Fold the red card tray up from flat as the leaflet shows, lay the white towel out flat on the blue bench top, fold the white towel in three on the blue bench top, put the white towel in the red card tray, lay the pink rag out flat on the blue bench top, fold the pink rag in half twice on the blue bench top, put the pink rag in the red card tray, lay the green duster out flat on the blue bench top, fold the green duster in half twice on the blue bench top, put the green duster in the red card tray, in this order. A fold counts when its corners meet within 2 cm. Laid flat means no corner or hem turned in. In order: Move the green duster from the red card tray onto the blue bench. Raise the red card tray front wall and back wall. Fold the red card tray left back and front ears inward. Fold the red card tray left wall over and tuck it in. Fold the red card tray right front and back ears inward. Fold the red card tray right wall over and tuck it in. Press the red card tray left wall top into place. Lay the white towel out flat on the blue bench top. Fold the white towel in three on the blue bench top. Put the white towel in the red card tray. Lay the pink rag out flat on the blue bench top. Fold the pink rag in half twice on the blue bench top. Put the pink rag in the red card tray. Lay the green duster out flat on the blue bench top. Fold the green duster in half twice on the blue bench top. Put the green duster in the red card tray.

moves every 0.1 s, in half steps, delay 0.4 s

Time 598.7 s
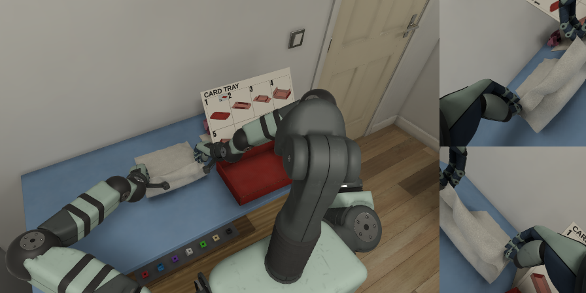C545 R483702427475596511442476578000t514539602i519548605m503547604r489543602e563615397 L439702402505596527534524409000t514463603i518453606m504455604r489459603e414637308

R522530455495502487500 L527528458486498501500
R522530455495502489500 L526528456486498501500e506506517
R524530457495504489500 L526528454486496503500
R525528459495504487500 L525528459486496503500
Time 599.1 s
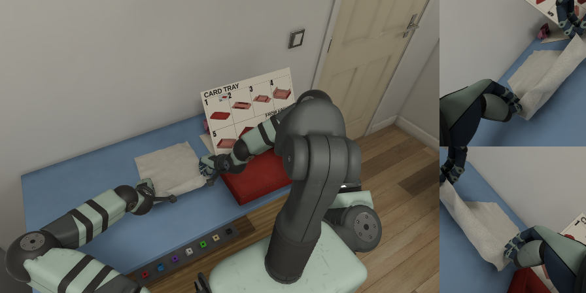C545 R488710417482598507442484580000t514539602i519548605m503547604r489543602e559615396 L445710392504598519536516408000t514463603i518453606m504455604r489459603e415637310

R523528461495504489500 L522524466488498503500
R517528471498502492500 L518524473492498502500
R514526480500502494500 L514524480495498503500
R509524487503502495500 L507524488497498505500
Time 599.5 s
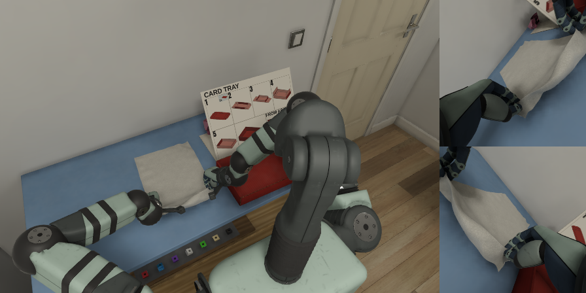C545 R494717407491600503443492582000t514539602i519548605m503547604r489543602e553616395 L450717382503600509538507408000t514463603i518453606m504455604r489459602e417637314

R504520491503502497500e480522503 L506522490499498504500
R501512496 L505512495499498502500
hold
hold
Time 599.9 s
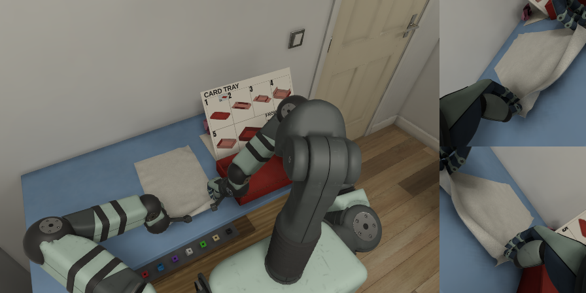C545 R497723402497600502444496583000t514539602i519548605m503547604r489543602e547619394 L453722377500600503539503408000t514463603i518453606m504455604r489459603e419638318

R503498497 L501498498
hold
R502502500502500501500 L502504500502500501500
R502506500505500503500 L502508500507500502500
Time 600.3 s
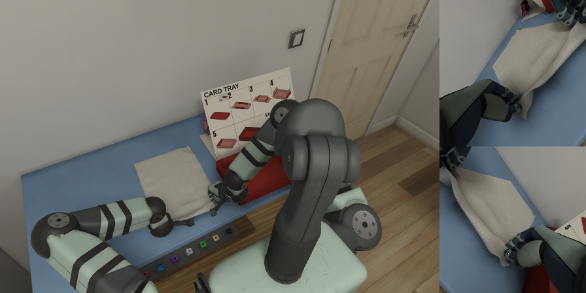C545 R497725401498600504444496583000t514539602i519548605m503547604r489543602e545621394 L454725377499600502540503408000t514463603i518453606m504455604r489459603e420639320

R501510498505500503500 L504510499507500504500
R501510496505500503500 L503508497507500502500
R503506497t500507497i499492497m500498499r500501500 L503506495t501490496i499509496m500502499r500498500
R505504497t499497500i499497499m500501500r500505500 Lt499500500i500503499m500498501r500495500
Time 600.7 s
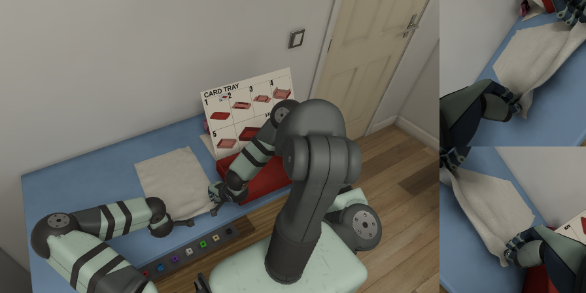C545 R497725401497600505444495583000t514539602i519548605m503547604r489543602e545621394 L454725377498600504540504408000t514463603i518453606m504455604r489459602e419640320

R505504497t499490502i499502500m500504501r500507500 L503504495t499508502i500497500m500494502r500493500
R505502497t499489503 L503504495i500499500m500496501r500494500
R503500497500500500500t499486503i499505501m500507501r500506500 L502504493t499512502i500495500m500494501r500493500
R505500495t499487503i500503501m500505501r500503500 Lt499510502i500498500m500498501r500497500
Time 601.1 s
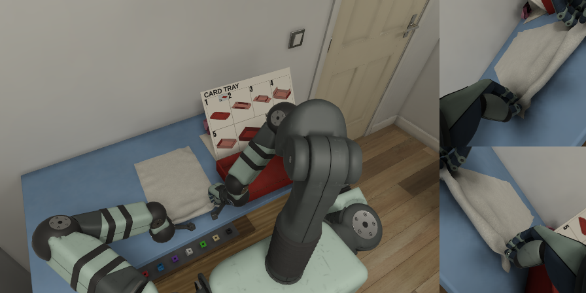C545 R497726401496600508445491583000t514539602i519549605m503547604r489544602e543622394 L454726377497600508540509409000t513463603i517452606m504455604r489458602e419641320

Rt499484502i500505500m500505500r500505500 L502504493t499514501i500495499m500495500r500495500
R503502495t499488502i500501500m501500500r500502500 L502504491t500512502i500499500m500499500r500499500
R502504493t499485501i500504500m500503500r500504500 Lt500515501i500496500m500496499r500496500
Rt499488501i500501500m500501500r500502500 L502504493i500498500m500498500
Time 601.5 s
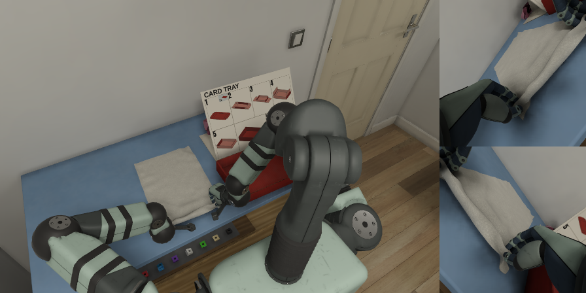C545 R498726401495600508445491583008t513531604i517552605m503552605r489551602e543622394 L454726376497600508540509409005t513467603i518449606m504450605r489450602e419641320

Rt500485500i500504500m500504500r500505500 Lt500516501i500495500m500495500r500494500
R504506493t500489500i500501500m500501500r500502500 L502506493i500498500m500497500r500497500
Rt500487500i500505500m500504500r500504500 Lt500515500i500495500m500495500r500495500
R504506493t501489500i500503500 L502506493t499513501i500497500r500497500
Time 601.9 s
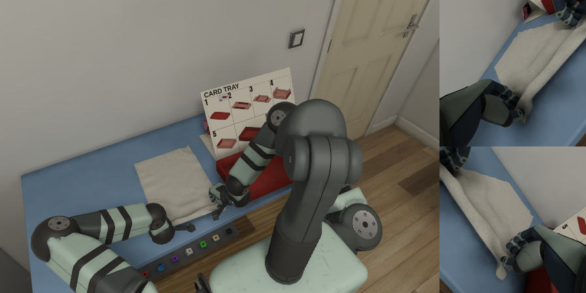C545 R498726400495600508445491583019t512523604i517555605m504555605r489555602e543622393 L454726376497600508540509409016t513475604i518446605m504447605r489446602e419641319

R505506495t501487500i500506500m500506500r500505500 L504506493t499515500i500494500m500494500r500494500
R507506494t501489500i500503500m500503500r500503500 L504506491i500496500m500496500r500496500
R507504494t501487500i500505500m500505500r500505500 Lt499515500i500494500m500494500r500494500
Rt501486500i500506500m500506500r500507500 L502508493t500515499i500494500m500494500r500494500
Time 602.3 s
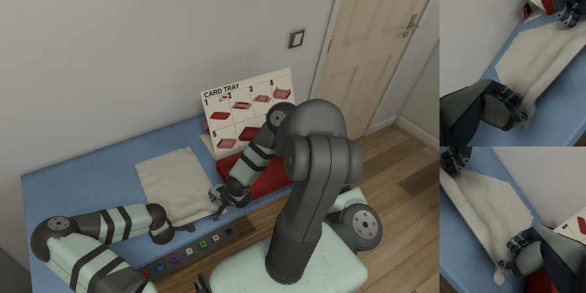C545 R498726400495600508445491583030t512516604i518559605m503558605r489559602e543622393 L454726375497600508540509409028t513483603i518442605m504442605r489441602e419641319

Rr500506500 Lt499513500i500495500m500495500
R503504497 L504506493
R503494497t500494500 L505496495t500498501i500504500m500503500r500501500
R503482497t499497500 L505484495500500502500t501485500i500509499m500505499r500505500
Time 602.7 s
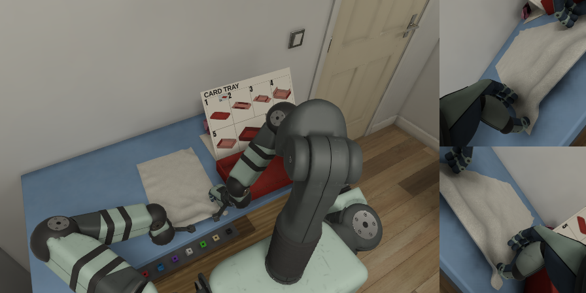C545 R499726399496600507445491583042t513509604i518564605m503564605r489564602e543622393 L454726375497600508540508409043t513491604i518436605m504436605r489435602e419641319

R503474497t499501501 L503474497t501475499i500512499m500507499r500508500e502488500
R502470500i500499500m500499500 L503470497t500501500i500494500m500496500r500497500
R498466507498500499500t500510501i500495500m500497500r500496500 L497466505498500499500t500505500
R493462514495500497500t500504500i500503500m500503500r500502500 L491462515493502498500t500502500i500497501m500499501
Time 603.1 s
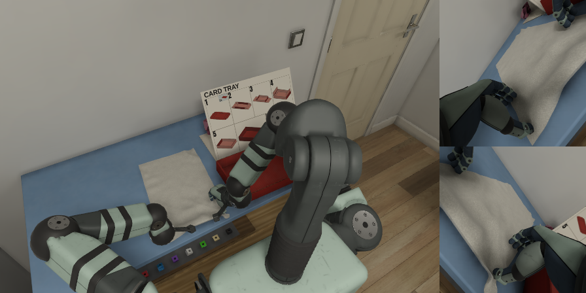C545 R499725399496600507445492583055t513500604i518568605m503568605r489569602e543620393 L454725374497600507540508409051t512498604i518434605m504434605r489432602e419639320

R490462519493498498500t500504500 L488460519493502498500t500497500i500501500m500501500
R489462521493498496500i500506500m500505500r500505500 L488460519493502498500t500499500i500501500m500500501
R491460521495498495500 L489460521493502498500t500506500i500493500m500494500r500497500
R492460518495498497500 L490462519493502498500
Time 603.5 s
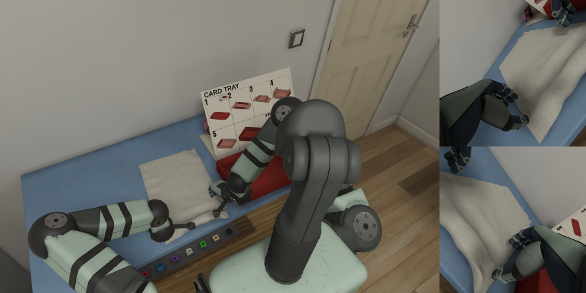C545 R498718400497600506445493583049t513505605i518566606m503567605r489567602e548614392 L454718375498600506540507409045t513490605i518432605m504432605r489432603e419635318

R496474509 L497476511
hold
L502498500
hold
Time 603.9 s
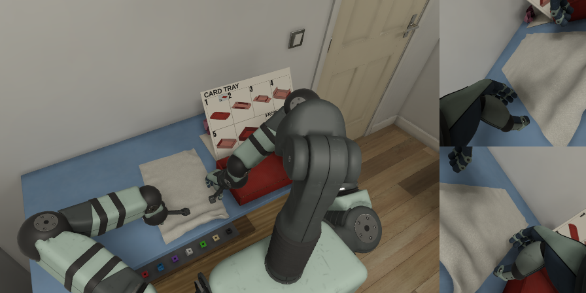C545 R496710404500600502443499582052t513506605i518571606m503571605r489572602e554609391 L451710379500600501538501408046t513490605i518431606m503431606r489429603e419629315

hold
hold
R502500500
L500500500
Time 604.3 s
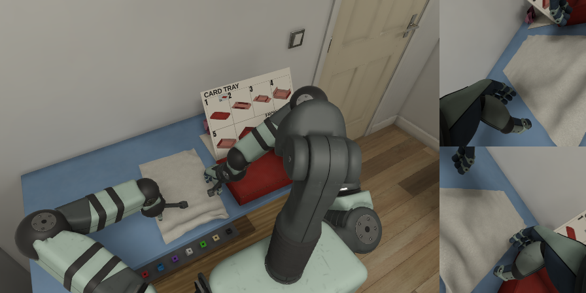C545 R495708405500600501443499582052t513506605i518571606m503572605r489572602e555608391 L450708380500600500538500408052t513493604i518428606m503428605r489428602e419628315

hold
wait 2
R499514504502496501500t500501500m500499500r500499500 L505514505505502503500t500499500i500501500m500501500r500501500
R499532511507492504500t500507500i500497500m500498500r500498500 L505532513509504504500t500498500m500502500e495534512
R497540513508492506500t500503500i500498500 L503540520509506504500t500496500m500501500r500502500
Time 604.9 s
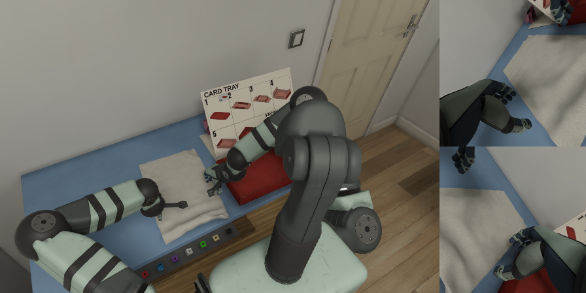C545 R495708406500600501443499582052t513506605i518571606m503572605r489572602e555608391 L450708381500600500538500408052t513493604i518428606m503428605r489428602e419628315

R495540512508492508500t500504500i500498500r500498500 L501538520509506504500t500491500i500503500m500502500r500503500
R494538510508490508500t500500499m500499500 L504538516511506503500t500499500i500502500m500502500
R498536507508492506500t500504500i500498500m500498500 L507536513511506503500t500496500i500502500
R499530502505496505500t500499500i500499500m500499500r500499500 L503530505t500503500
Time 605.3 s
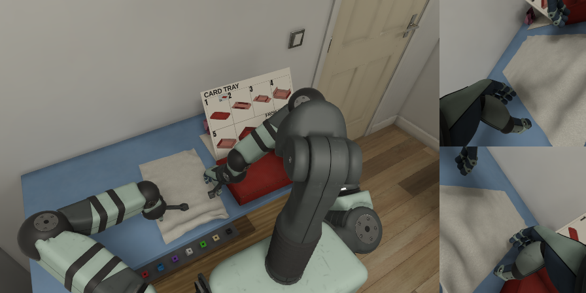C545 R495712407498600504440496580048t513509605i518570606m503571605r489571602e554613394 L451713383498600504536504407050t513492604i518429606m503429605r489429602e419634317

R500524500e499530513 L500524500
R502524500 L500524498
R502522500t500499500 L503522495
R504512491 L507512488
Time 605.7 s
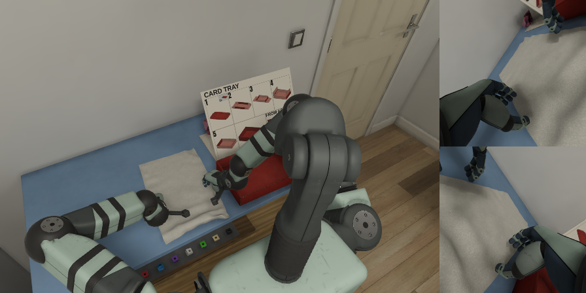C545 R493721410493599509436489576044t513512604i518569606m503569605r489570602e553620397 L451721387496599511532511406043t513487605i518431606m504431605r489431603e418640318

R509504479 L511506477
R512504472 L512506472
R514504472t501497500 L512506472t500506501e494512493
R514504472t501496500 L512508472
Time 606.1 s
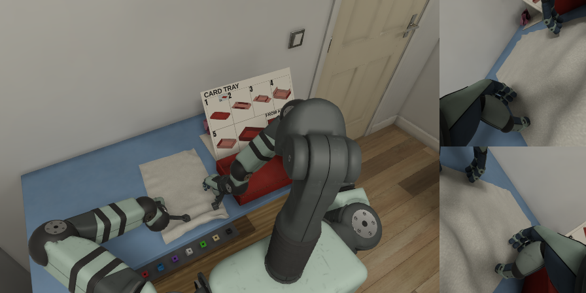C545 R493725410492599510436488576046t512510605i518568606m503569605r489569602e552624399 L451725387496599511532512406044t512488604i518431606m504431605r489431603e418643318

R511502470t501495500 L511508470t500508501
R512502472 L511506468t501510501
R512504474t501494501 L511506470t501511500
R512504472 L511506470t501511500
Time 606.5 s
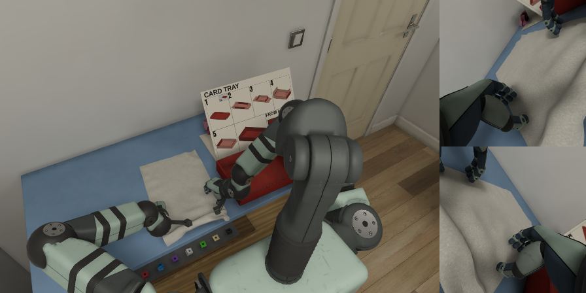C545 R495726405492599510436487576042t512513604i518568606m503569605r489569602e551623398 L453726382496599511532512406041t512485604i518431606m504431605r489431603e417643316

R512506472 L511506468t501511500
R512506472t502494500 L511506470t500510500
R512504474 L510502475t500509500
R512486481t502493500 L508486482
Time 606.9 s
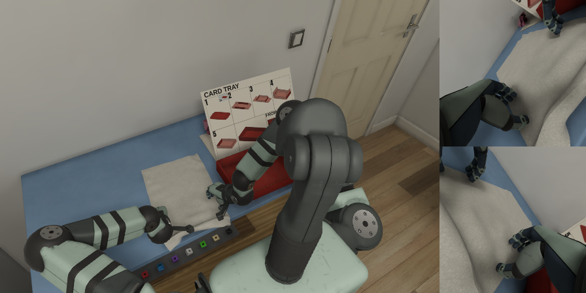C545 R497726400492599510436487576044t512512604i518568606m503569605r489569602e548623397 L455725377496599511532512406043t513487605i518431606m504431605r489431603e416643315

R507466496t502494500 L501468496
R492466525t500499500 L490466527t500498500
R480478550t499503500 L478476553502498501500t500494500
R473484565502502501500t499504500e534502514 L473484565t500493500e500502502
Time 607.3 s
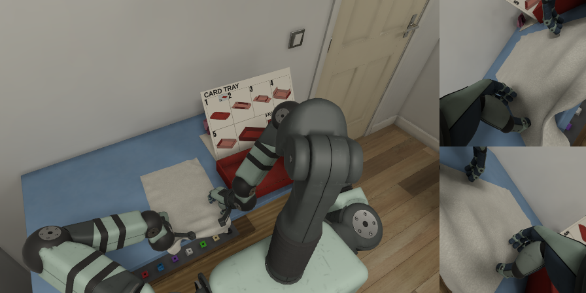C545 R499725395492599509436488576046t513510605i518568606m503569605r489569602e546622395 L456725371496599511532511406050t513494605i518431606m504431605r489431603e416642315

R470484567 L473486565
R470484563500502500500 L472484561500498500500
R472482563500504502500 L470482563502496501500
R474484560 L472484561
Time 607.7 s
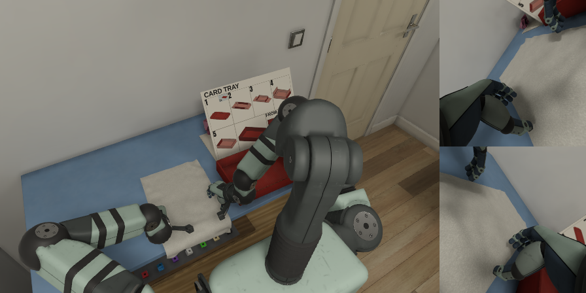C545 R496719402492599510436487576048t513508605i518568606m503569605r489569602e553619396 L453719379496599512533512406049t513493605i518431606m504431605r489431603e417639315

R474490560502502501500 L474488560
R473500558 L472496561502498500500e512512522
R473510556500500500500 L472508561
R473512556 L472514563
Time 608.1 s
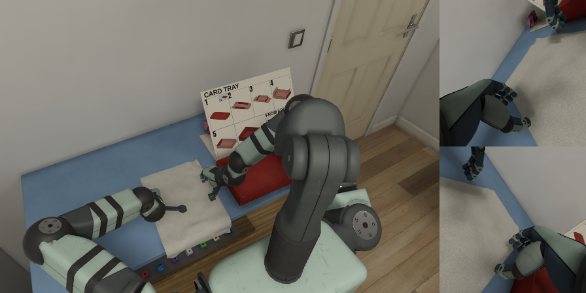C545 R490716417492599511438487577046t513510605i518568606m503569605r489569602e555619397 L446717393495599512534513407046t513490604i518431606m504431605r489431603e419637318

R473512556 L472514563
R475510558 L472514561
R475510558 L470514559
R474510560 L469512557
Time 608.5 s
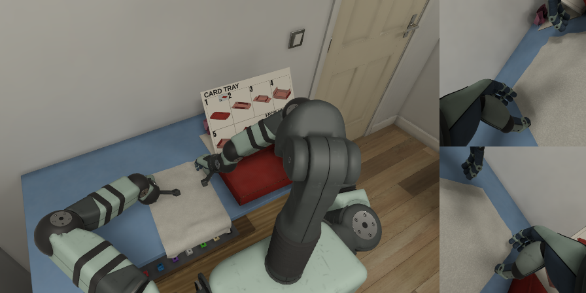C545 R483717430492599511438486577046t513510605i518568606m503569605r489569602e553624398 L440717407495599512535513407046t513490604i518431606m504431605r489431603e422640324

R476512560 L472512554
R485516537 L484514533e521530526
R497520511 L496520509
R502522500 L500520498
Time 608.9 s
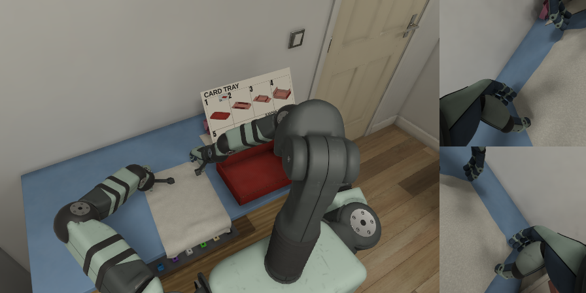C545 R477720443492599511438486577046t513510605i518568606m503569605r489569602e547631399 L433720421495599512535513407046t513490604i518431606m504431605r489431603e428644332

R501520498 L500518498
R493512506 L493512504
R484508512 L486508510
R480508517 L481508515
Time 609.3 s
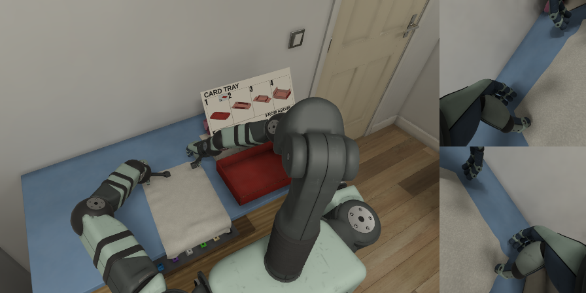C545 R474724450492599511438486577046t513510605i518568606m503569605r489569602e544637399 L430725428495599512535513407046t513490604i518431606m504431605r489431603e431649335

R480508517 L480508517t499498500
R480508517t501503500 L479508516
R479508516 L482508517
R480508517 L482506517t499497500
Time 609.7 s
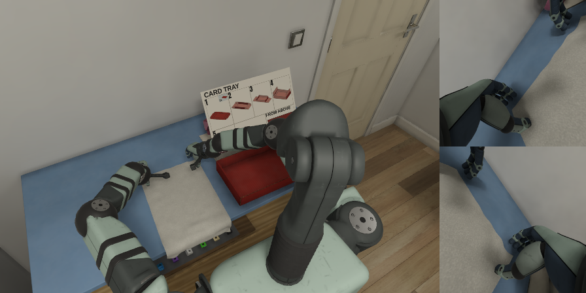C545 R472725452491599511438486577047t512508604i518568606m503569605r489569602e541641398 L428725429495599513535514407047t513491604i518431606m504431605r489431603e432650337

R482508517t501504500 L481506515
R484508517 L479506516t499497500
R484508518 L481508513
R484508518 L481508513
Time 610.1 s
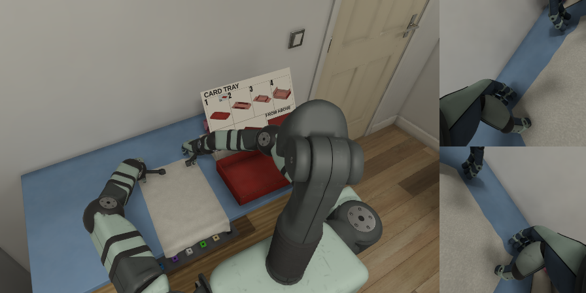C545 R467725456492599511438486577047t512509604i518568606m503569605r489569602e537646396 L424725433496599512535513407047t513491604i518431606m504431605r489431603e436652340

R485508516 L481508513t498497501
R492510517500502500500t501503501 L479512514
R492506508 L483510513
R491506496502498501500e492534484 L491508506e546536519
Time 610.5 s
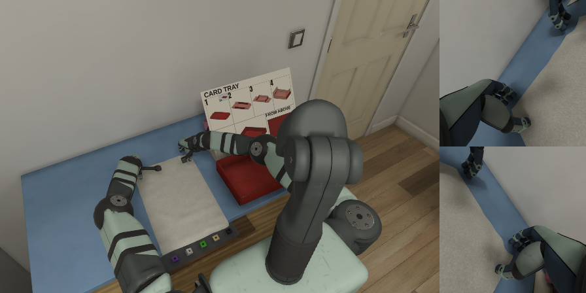C545 R464725461492599511438486577046t512510604i518568606m503569605r489569602e532654393 L419725437496599513535513407046t513490604i518431606m504431605r489431603e441655343

hold
Rt501502500 Lt498498499
Lt499498499
R505506495500502500500 L501508496
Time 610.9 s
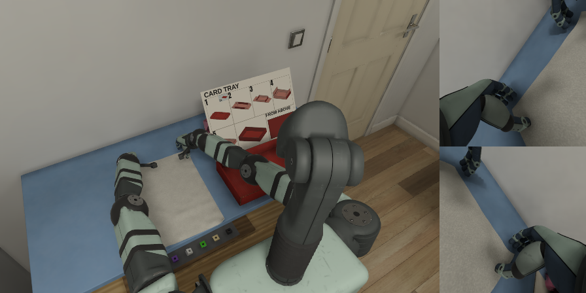C545 R461725464492599511439486578045t513511605i518568606m503569605r489569602e527666387 L415725440496599513535513407046t513490605i518431606m504431605r489431603e449661348

R508498498t501500500e507476511 L501498496t499499500
R507484494 L504484493
R504470491 L504472491t500501500
R504462484t500498500i500501500e513456519 L506466484t501502500r500499500
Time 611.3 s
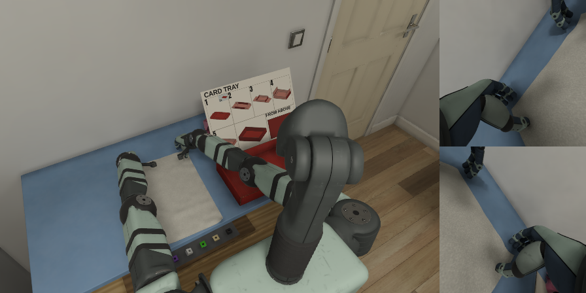C545 R460725464492599511438486577044t512512605i518568606m503569605r489569602e527666386 L415725440495599512535513407044t512489604i518431606m504431605r489431603e451662348

R516466467498502499500 L516466465498500500500
R529470451495504497500t499498500 L528468448495498497500t501502500
R532468440493504496500t499498500m500501500r500501500 L536466439493496498500i500499500m500499500
R532468432490506494500 L539466433491496498500
